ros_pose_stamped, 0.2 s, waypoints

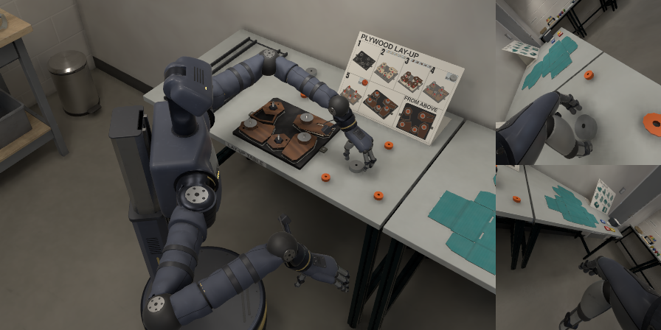R 382 -419 155, 0 0 -100, 100 0 0, 96, tips 15 -12 123, 21 106 124, 4 106 125, -13 107 122, -28 104 102. L 617 116 33, 0 0 -100, -72 69 0, 62, tips 15 -8 125, 24 -85 126, 6 -85 126, -10 -40 66, -22 -39 60. Base. Camera 182 -1124 1351, 3 69 -72, 100 -8 -4
right_pose: {position: {x: 0.3816, y: -0.4192, z: 0.1551}, orientation: {x: -0.707, y: -0.707, z: 0.000, w: 0.000}}
right_gripper: {position: 0.0960}
right_thumb: {thumb_x: 0.0149, thumb_y: -0.0121, thumb_z: 0.1231}
right_index: {index_x: 0.0211, index_y: 0.1057, index_z: 0.1242}
right_middle: {middle_x: 0.0040, middle_y: 0.1063, middle_z: 0.1253}
right_ring: {ring_x: -0.0125, ring_y: 0.1067, ring_z: 0.1216}
right_little: {little_x: -0.0282, little_y: 0.1044, little_z: 0.1022}
left_pose: {position: {x: 0.6170, y: 0.1161, z: 0.0334}, orientation: {x: -0.391, y: 0.921, z: -0.001, w: 0.001}}
left_gripper: {position: 0.0621}
left_thumb: {thumb_x: 0.0147, thumb_y: -0.0081, thumb_z: 0.1246}
left_index: {index_x: 0.0242, index_y: -0.0850, index_z: 0.1257}
left_middle: {middle_x: 0.0059, middle_y: -0.0854, middle_z: 0.1257}
left_ring: {ring_x: -0.0096, ring_y: -0.0404, ring_z: 0.0660}
left_little: {little_x: -0.0215, little_y: -0.0394, little_z: 0.0597}
base: {forward: 0.0000, left: 0.0000, turn_left: 0.000}

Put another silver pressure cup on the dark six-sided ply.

right_pose: {position: {x: 0.3811, y: -0.4193, z: 0.1553}, orientation: {x: -0.707, y: -0.707, z: 0.000, w: 0.000}}
right_thumb: {thumb_x: 0.0149, thumb_y: -0.0120, thumb_z: 0.1231}
right_index: {index_x: 0.0211, index_y: 0.1056, index_z: 0.1242}
right_ring: {ring_x: -0.0126, ring_y: 0.1067, ring_z: 0.1216}
left_pose: {position: {x: 0.6170, y: 0.1161, z: 0.0214}, orientation: {x: -0.391, y: 0.921, z: -0.001, w: 0.001}}
left_gripper: {position: 0.0628}
left_thumb: {thumb_x: 0.0148, thumb_y: -0.0083, thumb_z: 0.1246}
left_index: {index_x: 0.0242, index_y: -0.0852, index_z: 0.1257}
left_middle: {middle_x: 0.0059, middle_y: -0.0856, middle_z: 0.1257}
left_ring: {ring_x: -0.0096, ring_y: -0.0404, ring_z: 0.0661}
left_little: {little_x: -0.0212, little_y: -0.0393, little_z: 0.0591}
base: {forward: 0.0004, left: 0.0000, turn_left: 0.001}
